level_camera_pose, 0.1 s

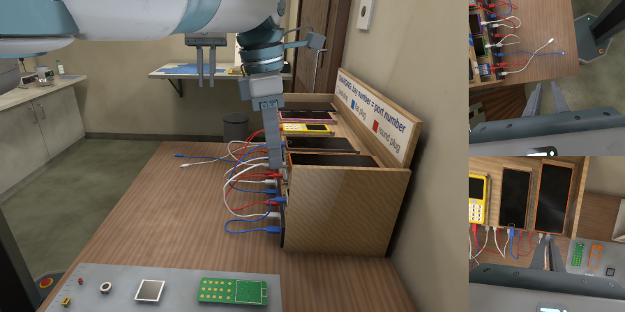R 76 244 470, 17 99 -1, -8 0 -100, 11. L -92 207 945, -2 98 -21, -100 0 8, 24. Camera 416, 0 45 89, 100 0 0
R519561368517599499492500400011 L477552486498598479400500508024

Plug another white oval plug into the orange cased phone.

R520561367517599499492500400000
